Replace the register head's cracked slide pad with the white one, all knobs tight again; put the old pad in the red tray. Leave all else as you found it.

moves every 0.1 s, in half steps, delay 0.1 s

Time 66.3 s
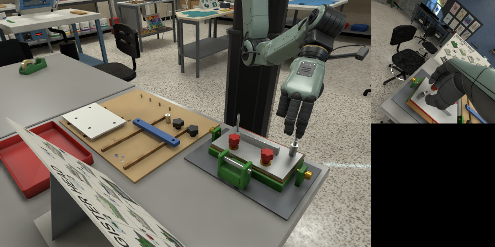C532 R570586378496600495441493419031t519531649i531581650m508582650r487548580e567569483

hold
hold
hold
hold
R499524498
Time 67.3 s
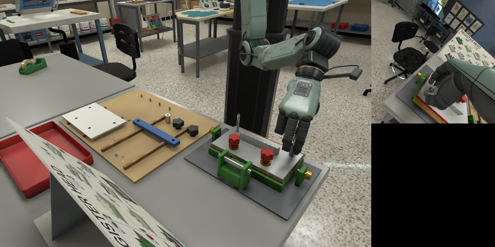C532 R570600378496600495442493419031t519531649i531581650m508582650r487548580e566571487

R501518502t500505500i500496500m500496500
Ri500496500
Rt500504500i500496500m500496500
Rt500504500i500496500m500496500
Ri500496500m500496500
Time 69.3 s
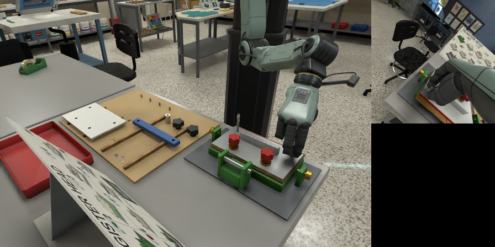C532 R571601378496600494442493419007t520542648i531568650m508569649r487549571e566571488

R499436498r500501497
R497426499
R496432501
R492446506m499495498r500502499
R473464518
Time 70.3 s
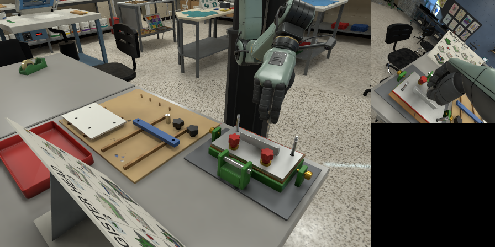C532 R553583390496600494442493419007t520543648i531568650m508569649r487552567e562572492

R415516561
R415518561501502502500
R417520562
R417520562
R417522562
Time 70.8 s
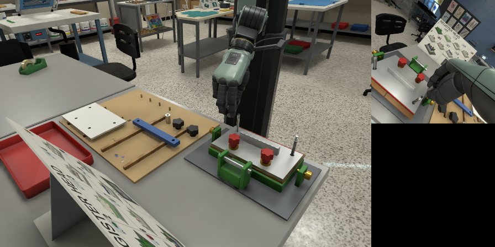C532 R530588407496600494442493419006t520543648i531568650m508569649r487552567e559574510

R415524561
R417524560
R419522558
R420522557
R420524557
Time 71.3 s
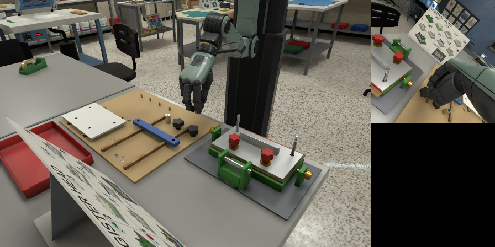C532 R504595425496600494442493419006t520543648i531568650m508569649r487552567e565573521

R422524559t500513496i498493498
R420524557
R419524558
R417524560
R424526555
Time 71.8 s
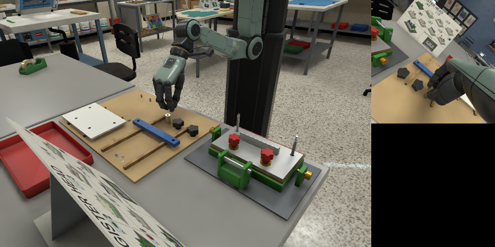C532 R484601440496600494442493419006t519543648i530568650m508569649r487552567e567574518

R434526549
R452532536
R471540521
R487538509
R497530502
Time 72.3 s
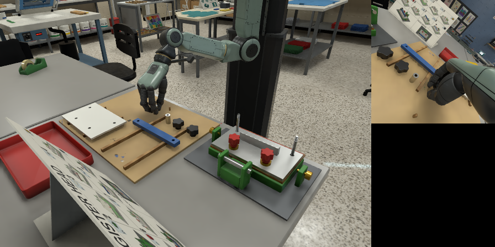C532 R470610450496600494442493419006t519543648i530568650m508569649r487552567e563574514

R502518499
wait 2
Rt500508497i499495498m500496498
Rt500502500i500499500m500499500
Rt500499500i500501500m500501500
hold
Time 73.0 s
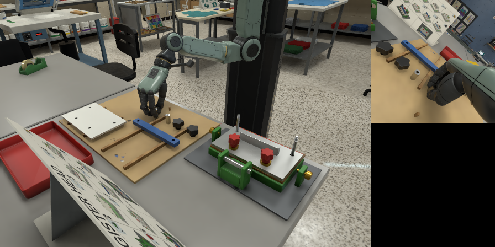C532 R470613450495600494442493419010t519541648i531570650m507571649r487552567e563574514

Ri500501500m500501500
Rt500499500i500501500m500501500
Rt500496500i500504500m500504500
R500496500t500492500i500510500m500509500r500498504
R500478500t500490500i500511500m500511500r500497507
R502458499t500499500i500501500m501500500r500497508
R507454493t501500500i500499500m501499500r500499506
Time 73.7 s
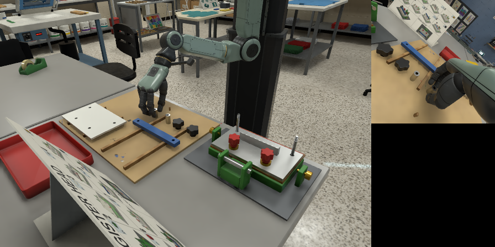C532 R470610450495600494442493419029t519533648i531580650m508581650r487549573e563574514

R517460482500502500500t501497500i500503500m500502500r500500505
R535470465501510497500t500492500i500508500m500508500r500500503
R551480450501520497500t500491500i500509500m500509500
R557484441502524499500
R557486441502524499500
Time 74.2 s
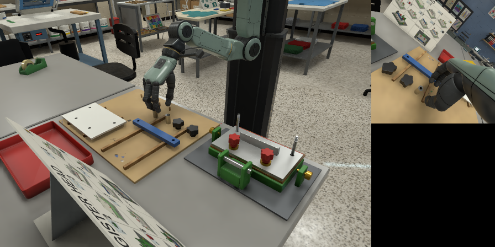C532 R479601441496600496433494426042t519526649i531587650m508587650r487549579e564574515

R555486445501524497500
R555488445499524496500r500500501
R554488443499524498500
R557486441501526497500
R559486437501526497500
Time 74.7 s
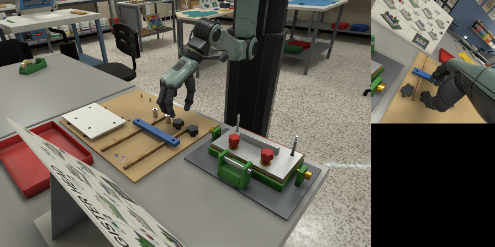C532 R496597424496600498416496446045t519524648i531588650m508588650r487549580e561574514

R561486436501526497500
R566486433501528494500
R571484427501530494500
R574482423502532496500
R575482422502532496500
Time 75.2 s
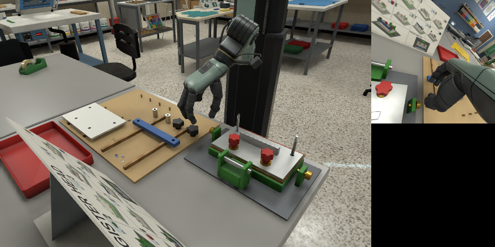C532 R515593405498600499404498472045t520524648i531588650m508588650r487549580e557572495

R570484428502526496500
R561486436501516497500
R550488448501508497500
R538490460
R523494477
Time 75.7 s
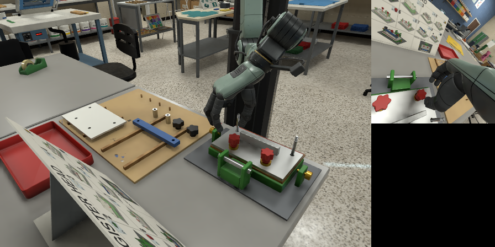C532 R530589390499600500401499487045t520524648i531588650m508588650r487549580e560568477

hold
R500500500
hold
hold
hold
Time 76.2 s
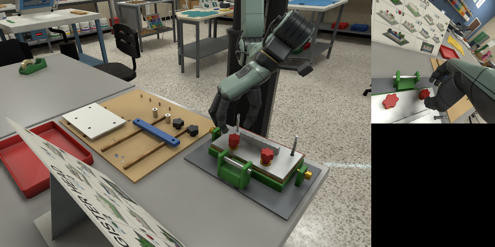C532 R532589388500600500401500487045t520524648i531588650m508588650r487549580e560567474

R500524500
R500546500
R499548503
R500536500
R500520500
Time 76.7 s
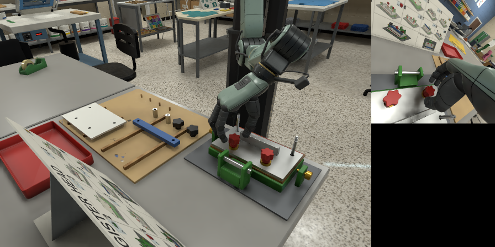C532 R532598388500600501401500487045t520524648i531588650m508588650r487549580e560568477

hold
hold
hold
Rt500503500i500496500m500497500
Rt500507500i500492500m500493500
Rt500509500i500490500m500491500
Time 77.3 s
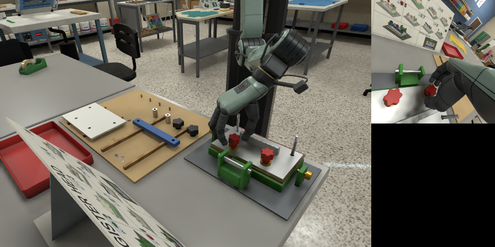C532 R532599388500600500401500486041t520526648i531586650m508586650r487549580e560568478

Rt500510500m500490500
Rt500508500i500494500m500495500
Rt500497500i500495500m500495500
Rt500505499i499496499m500498499r500500499
R500500500499494498500t501516495i499492497m499493497r500500497
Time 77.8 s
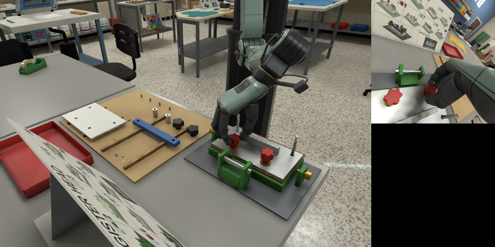C532 R532599388500600500401500487026t519531649i531576651m508576650r487549580e560568478

R500500500499464498500t503528491i498489496m499490495r500500496
R500500500500434500500t503528490i498487495m499489495r500500496
R500498500498422501500t503528491i498486496m500488496r500500497
R500498500498422501500t502527491i498485495r500500497
R499498498497426499500r500500497
